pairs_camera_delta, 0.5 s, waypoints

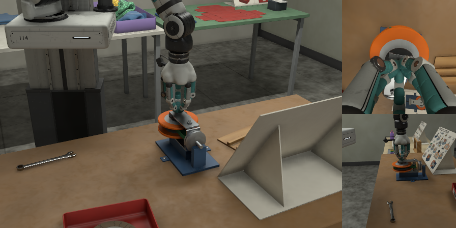R 22 -19 1228, 0 90 44, 94 15 -29, 2, tips 0 -9 145, 9 -4 146, 6 7 146, -5 7 145, -7 -3 146. Camera 664, 1 -89 -45

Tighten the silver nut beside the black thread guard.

position x=+1 y=+3 z=+2 rotation rx=-0.3 ry=+37.2 rz=+18.6 grip=-2 thumb thumb_x=+0 thumb_y=+3 thumb_z=-1 index index_x=-5 index_y=+4 index_z=-3 middle middle_x=-5 middle_y=-4 middle_z=-3 ring ring_x=+2 ring_y=-5 ring_z=-3 little little_x=+7 little_y=+2 little_z=-4
